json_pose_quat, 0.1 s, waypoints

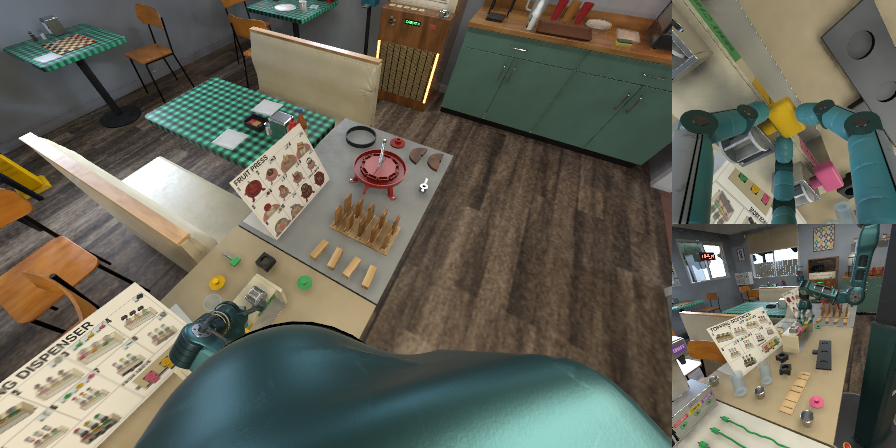R 354 143 150, -2 -2 -100, -88 47 1, 31, tips 0 -24 152, 18 11 151, -22 13 152. Base. Head -25 55. Camera 94 -31 923, 52 -24 -82, -42 -91 0
{"arm": {"position": [0.354, 0.143, 0.150], "rotation": [0.013, 0.515, -0.857, 0.002], "gripper": 0.031, "thumb": [0.000, -0.024, 0.152], "index": [0.018, 0.011, 0.151], "middle": [-0.022, 0.013, 0.152]}, "base": [0.000, 0.000, 0.000], "head": [-0.438, 0.959]}

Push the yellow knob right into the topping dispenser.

{"arm": {"position": [0.351, 0.142, 0.150], "rotation": [0.013, 0.514, -0.858, 0.001], "gripper": 0.032, "thumb": [0.001, -0.025, 0.152], "index": [0.020, 0.011, 0.151], "middle": [-0.022, 0.014, 0.152]}, "head": [-0.442, 0.961]}
